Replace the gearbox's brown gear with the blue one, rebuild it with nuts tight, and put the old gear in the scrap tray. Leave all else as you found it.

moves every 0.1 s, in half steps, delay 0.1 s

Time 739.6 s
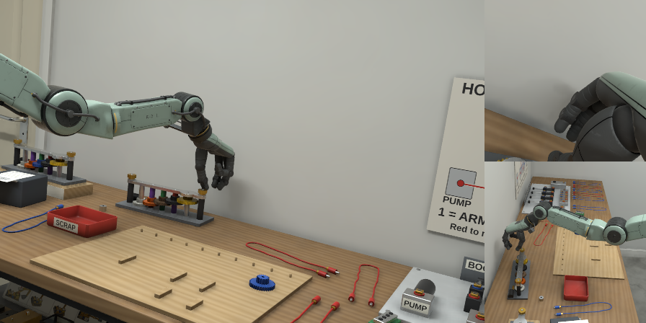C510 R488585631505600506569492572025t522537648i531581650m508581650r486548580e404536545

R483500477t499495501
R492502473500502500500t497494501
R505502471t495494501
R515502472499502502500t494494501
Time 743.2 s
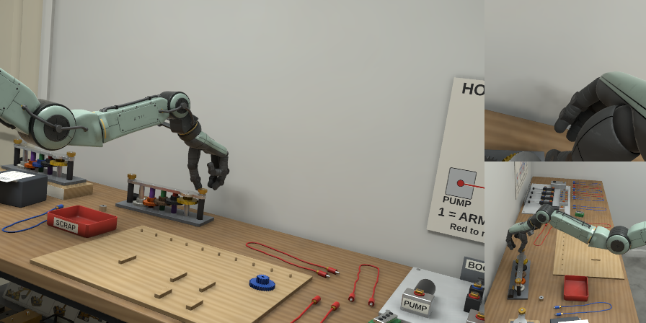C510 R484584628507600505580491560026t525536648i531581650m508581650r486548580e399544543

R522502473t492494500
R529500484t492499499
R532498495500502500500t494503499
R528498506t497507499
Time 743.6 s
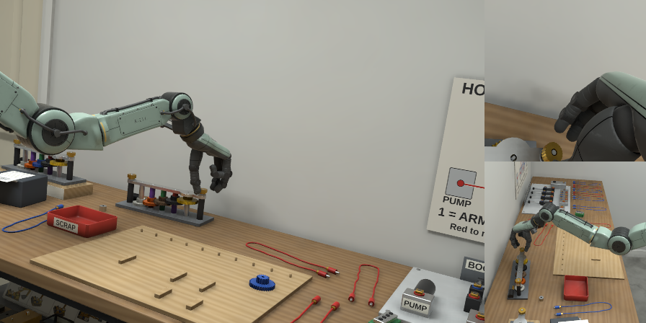C510 R488585623506600505581492558039t519523650i531581650m508581650r486548580e400545541

R522500519500502500500t500507499
R512498525t502508499
R501498528501504498500t503506500
R490500526t505505500
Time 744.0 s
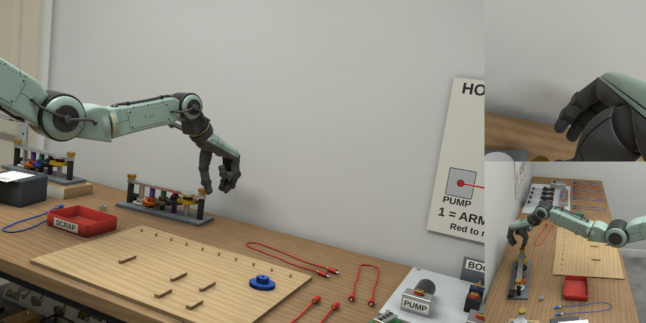C510 R493585625506600505582493557032t514530648i531581650m508581650r486548580e404537544

R479502522t506501501
R474500513500502500500t506498501
R470502504500504500500t505495501
R472504494t503494501
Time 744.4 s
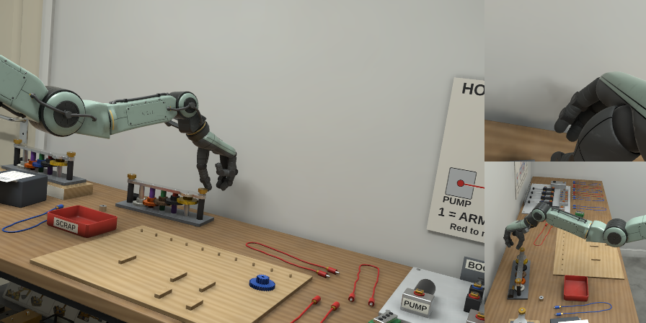C510 R490584630507600505583492556024t519538648i531581650m508581650r486548580e402537546

R476502482t502491502
R486500472497502501500t499491501
R498500470500504500500t498493501
R505500475t495494500
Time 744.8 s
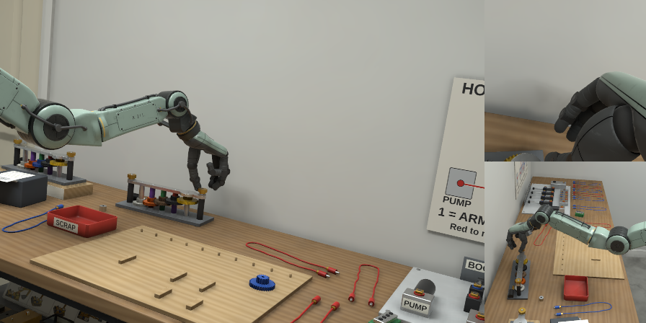C510 R485584627507600505584492554029t525533649i531581650m508581650r486548580e398544544

R506502485t494497500
Rt494501500
Rt496503500
Rt497505499
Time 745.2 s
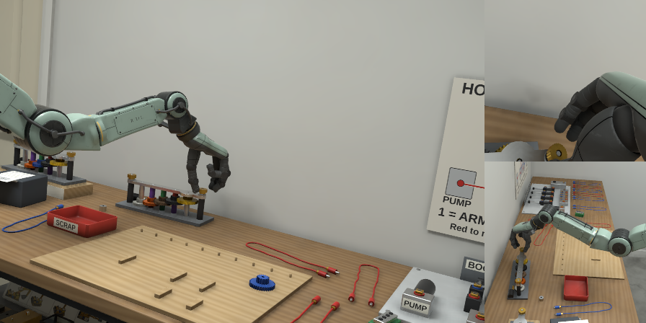C510 R485585624507600505584492553036t520526649i531581650m508581650r486548580e398547542

R504500497t498506499
R515500490500502500500t499507499
R525498488t499507499
R532498495500502500500t499508499
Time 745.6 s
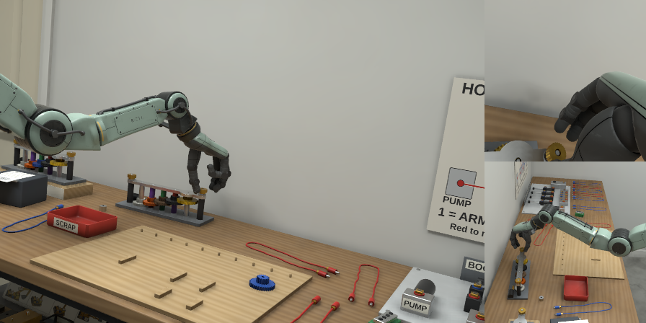C510 R486585623507600505585492553035t518526649i531581650m508581650r486548580e399546542

R531500506t501510499
R524500518500502500500t503510499
R513498526500504500500t504508499
R501498528t504504499
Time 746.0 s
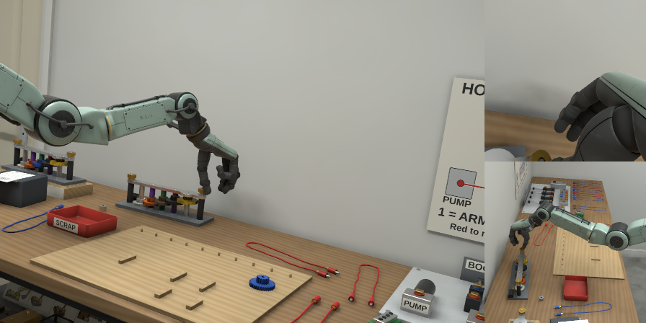C510 R493585623506600504585492552028t516533649i531581650m508581650r486548580e403540543

R491500525501502498500t504501499
R484500521t501496500
R479498514500502500500t500494501
R475500504500504500500t499493502
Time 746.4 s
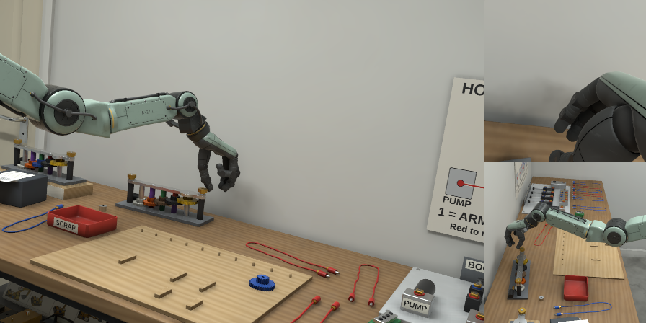C510 R491584629507600504586492550024t520538647i531581650m508581650r486548580e403535547

R473502495t500492502
R476502482t499490502
R482502474500502500500t497489502
R495502468t495490501
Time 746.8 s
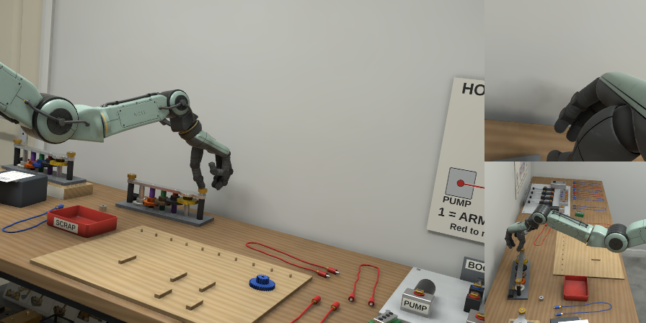C510 R486584629507600505587491549025t523536648i531581650m508581650r486548580e399542546

R507504467497502501500t494492501
R518504471497502501500t494496500
R527502480499502502500t495501500
R529500493500502500500t498504499
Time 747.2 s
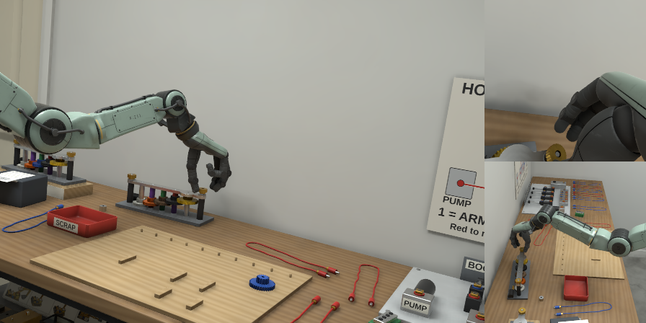C510 R486584623507600504588492547038t519524650i531581650m508581650r486548580e398546543

R527498505500502500500t499506499
R522498514500502500500t501507499
R515498522501504498500t503508499
R506500526t505508499
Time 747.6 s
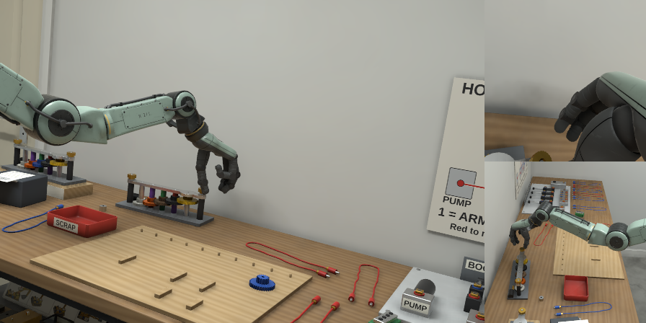C510 R492584623507600504589492546036t514525649i531581650m508581650r486548580e402540544

R494500528500502500500t506506500
R481500526500502500500t507503500
R474500518t507500501
R472502505500502500500t504498501
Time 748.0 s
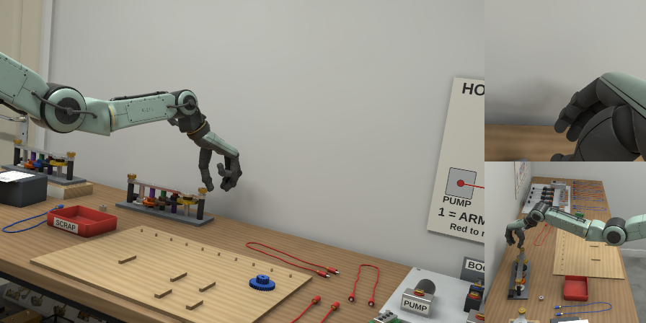C510 R492584628507600504589492544026t519536648i531581650m508581650r486548580e402534548

R473502495500504500500t502496501
R474502486t501492502
R482502479500502500500t498491502
R493502471t495490501
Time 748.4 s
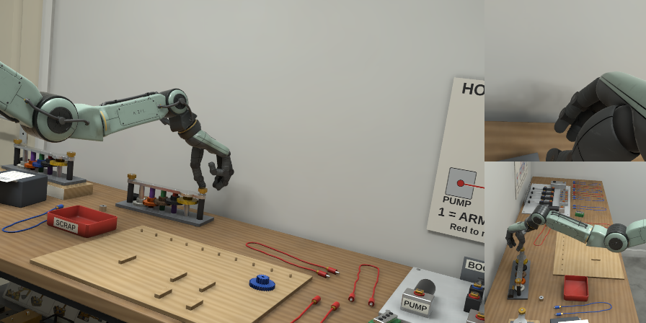C510 R486584628507600504590492542024t525538648i531581650m508581650r486548580e398541547

R504502468499502502500t494492501
R516502470t492494500
R525500480498502499500t492499500
R531500490498502499500t494503499
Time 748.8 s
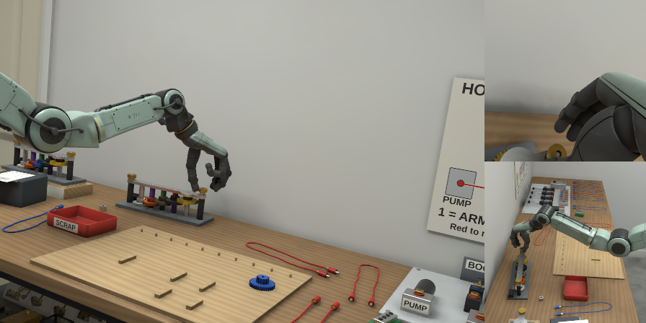C510 R486584623507600504591492541037t523525650i531581650m508581650r486548580e397545544

R531500501500502500500t496507499
R527498513500502500500t499509499
R516498520500502500500t502508499
R506498526501504498500
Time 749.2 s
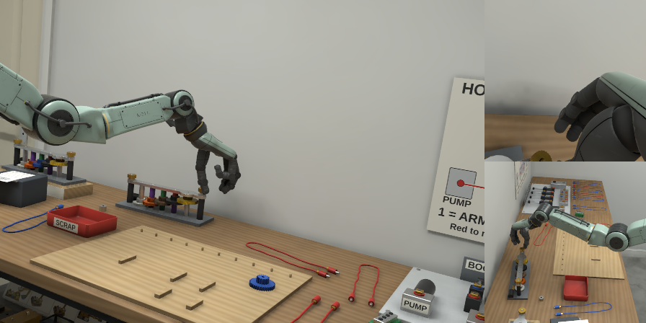C510 R493584622507600503592493540034t514528649i531581650m508581650r486548580e401540545

R496500528t505504499
R486500526t505501500
R478500520500502500500t506499501
R473502508t504497501
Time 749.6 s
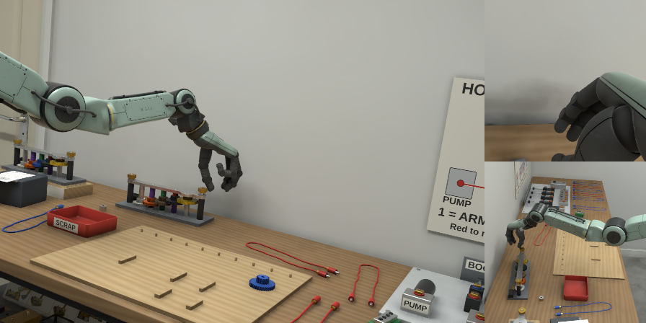C510 R493584628507600503592492538026t518536647i531581650m508581650r486548580e402534549

R471502498500502500500t503495501
R474502486500504500500t501492502
R479502477t498491502
R490502472t496491502
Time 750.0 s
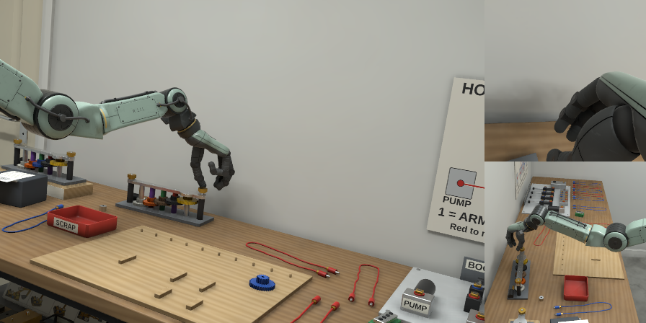C510 R487584628508600503593492536025t524537648i531581650m508581650r486548580e398540548

R505500471500502500500t495494500
R515500472t495498500
R523500479499502502500t496502499
R529500489t498505499
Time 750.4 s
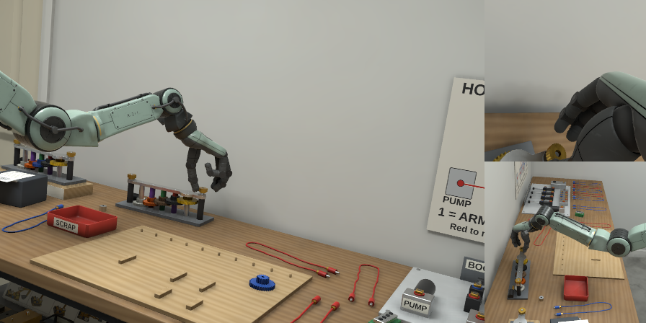C510 R486584623508600503593491535037t520525649i531581650m508581650r486548580e397545545

R530500500500502500500t500506499
R526498512501504498500t502507499
R518500521t503506500
R508500527500502500500t504505500
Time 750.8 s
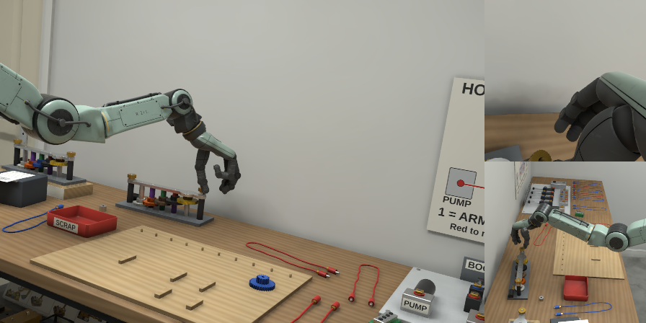C510 R493584622507600503594492533033t516529648i531581650m508581650r486548580e401540546

R496500528t505502500
R487498525501502498500
R479500518500504500500t503497501
R474502511498504504500
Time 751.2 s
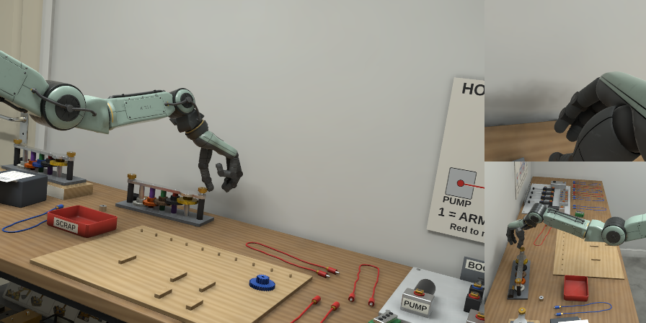C510 R493584627507600503595492532026t520536648i531581650m508581650r486548580e402533550

R473502499497502505500t500495501
R476502489497502505500t498495501
R477504480498502508500
R478504470498502508500t496496500
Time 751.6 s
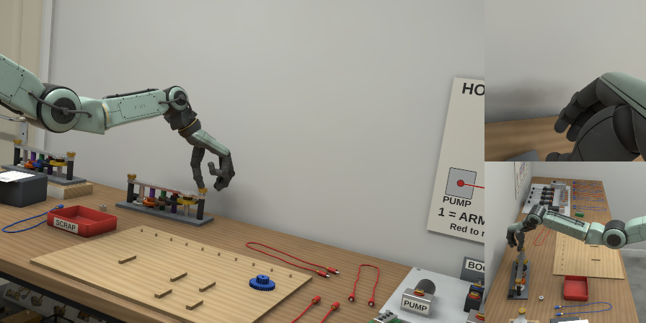C510 R487584628504600501595496530029t523533649i531581650m508581650r486548580e399536550

R482502470t496498500
R493500484498500504500t498500500
Rt500502500
R500500500
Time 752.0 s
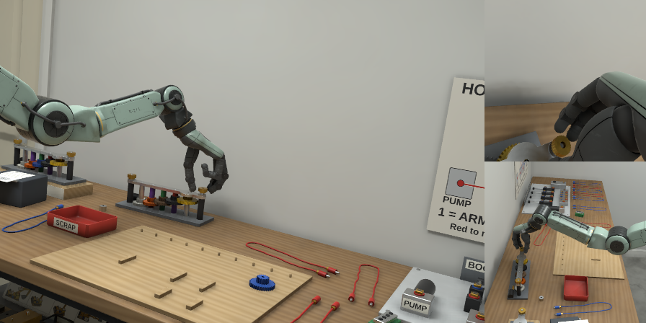C510 R483585622500600500596499529032t519529649i531581650m508581650r486548580e397542547

hold
hold
Rt500504500i500496500m500498501
R502500501500498500500t500506500i500495500m500496501
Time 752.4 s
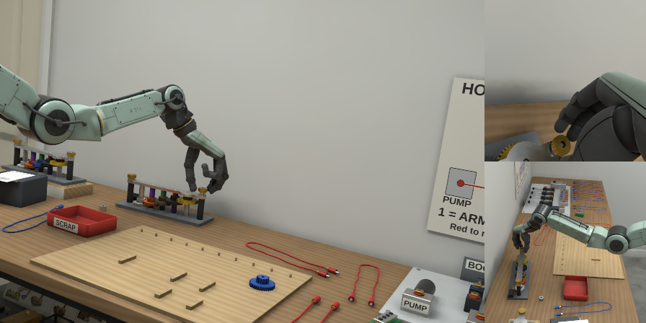C510 R483585622500600500596500529031t519531649i531581650m508581650r486548580e397541547

R502500501500496500500t500506500i500494500m500495500
R500500500500494500500t500506500i500494500m500494500
R500500500501492498500t500501500i500494500m500494500
R500500500500490500500t500502499i500498499m500499499
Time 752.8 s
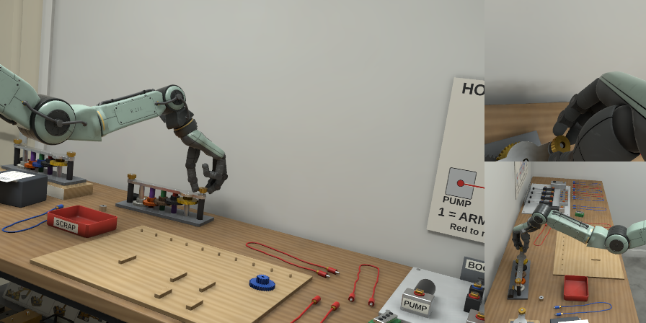C510 R483585623500600500595500531020t519536649i531575650m508576650r486548580e398541547

R499500497500480500500t501508498i499497499m500498498r500500499
R500500500502466501500t501514496i499496498m500497497r500500496
R500500500502452501500t501516496i499494498m500494498
R501500498500440500500i499493498r500500496
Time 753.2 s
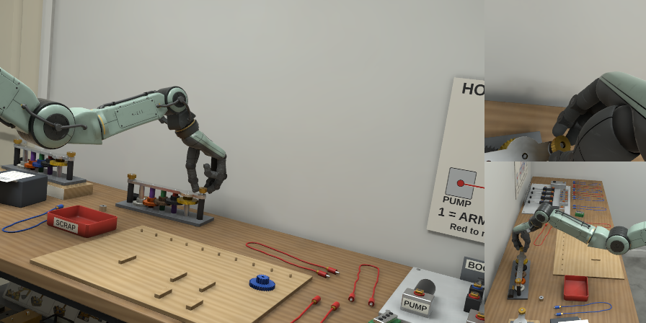C510 R483585623500600500588500547018t519537649i531574650m508575650r486549578e399543544

R501500498500436500500t502514496r500500497
R503500499502436501500r500500497
R502500501502438501500r500501497
R500498500502442501500
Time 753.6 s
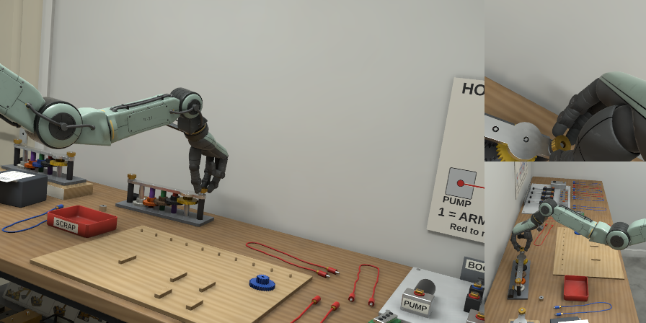C510 R483585622501600500557500582017t519538649i531573650m508575650r487549574e405541540

R501500498502448501500r500501497
R502498501502460501500
R500494500501480503500r500501497
R500492500
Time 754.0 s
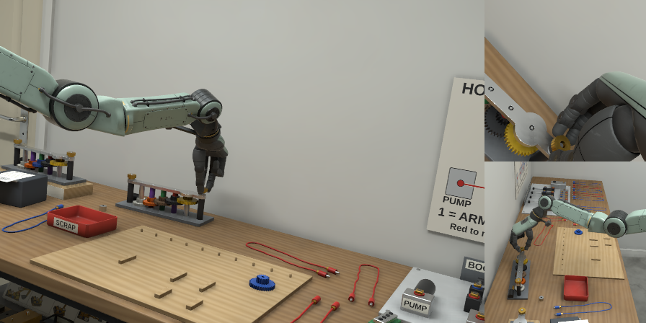C510 R483585622501600500522500598017t520538649i531573650m508574650r486550570e413530540

R500494500500500500500
Rr500501499
hold
hold
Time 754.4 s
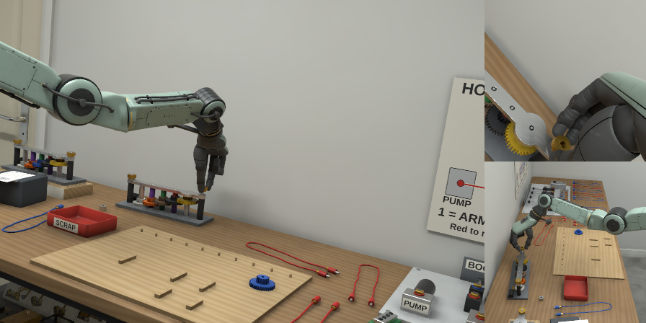C510 R483584622500600500520500598017t520538649i531573650m508575650r486551568e413528540

R500482500500502500500
R497466496500506500500
R494472481500512500500
R490488465500516500500
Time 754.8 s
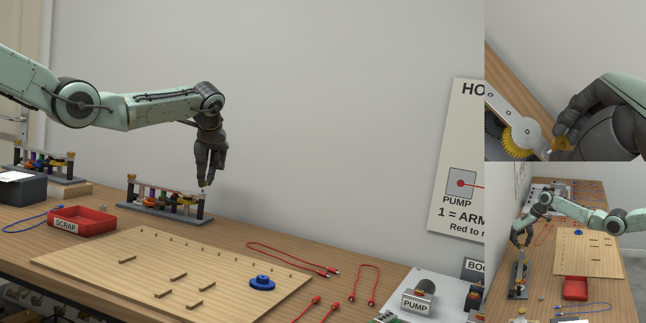C510 R483579621500600501523499597017t520538649i531573650m508575650r486551568e413530539

R488496459499516502500
R487504454499520502500
R482524445499526502500
R480544437499530502500
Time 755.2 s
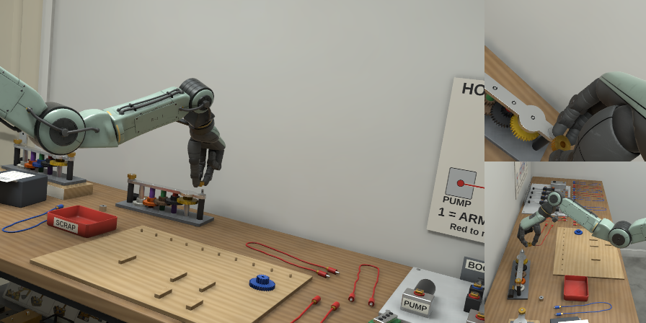C510 R480579612500600501537499593017t520538649i531573650m508575650r486551568e407544534

R483558440498534499500
R487568449498534499500
R488576464499532502500
R492574477499530502500
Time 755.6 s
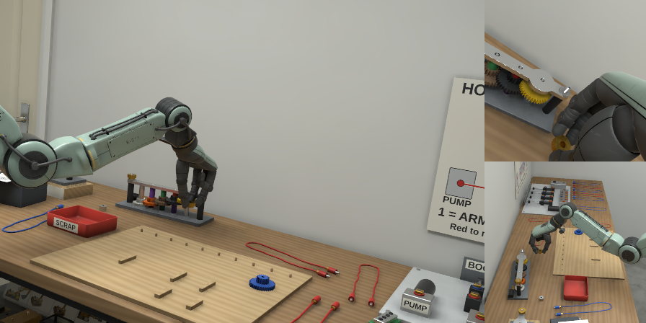C510 R477592600500600501559499580017t520538649i531573650m508575650r486551568e397560525

R495562488498524499500
R498548495498518499500
R499532497
R498520499500502500500
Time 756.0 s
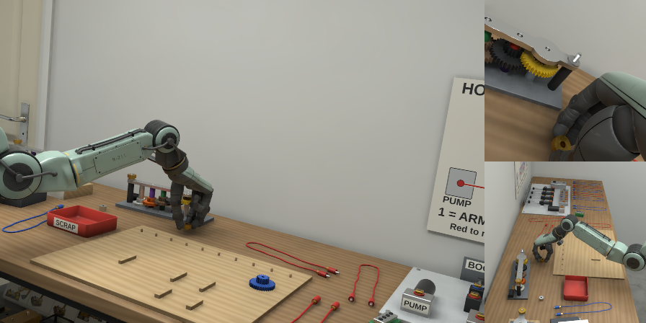C510 R476605597500600500572500569017t520538649i531573650m508575650r486551568e390566522

R500510500
hold
hold
Rt501509498i499495499m500496498
Rt500502500i500499500m500499500
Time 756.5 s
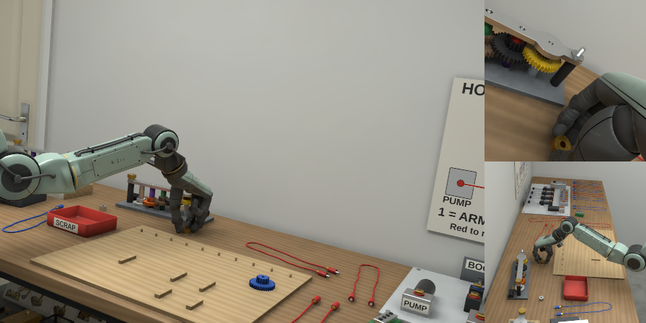C510 R476607597500600500572500569017t520538649i531573650m508575650r486551568e390567522

Rt500499500i500501500m500501500
hold
Rt500499500i500501500m500501500
Ri500501500m500501500
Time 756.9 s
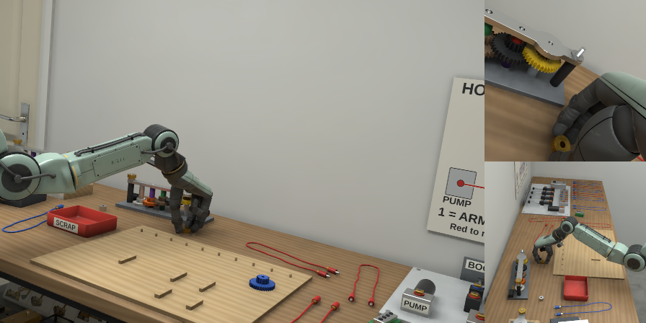C510 R476607597500600500572500569020t519536649i531575650m508576650r486551568e390567522

Rt500496500i500504500m500504500
Rt500492499i500507499m500507499r500498504
Rt500491499i499507499r500497507
Rt500495500m500503500r500497508
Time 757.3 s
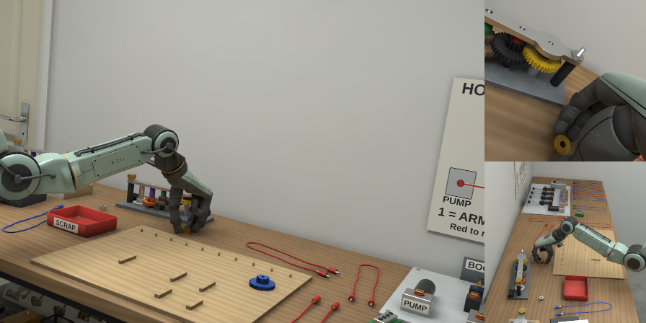C510 R476607597500600500572500569031t519531649i531580650m508582650r486550570e390567522

Rt500499500r500499507
Rt500501500r500500505
R500494500
R500474500
